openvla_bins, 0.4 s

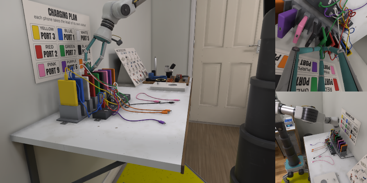R -220 -104 841, -37 93 5, -19 -2 -98, 0, tips 0 -8 194, 3 4 200, -3 3 200. Base. Camera 286, -2 -97 -25

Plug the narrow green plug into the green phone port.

129 130 130 121 128 130 106 128 128 128 128 128 128 128 128 128 128 128 128
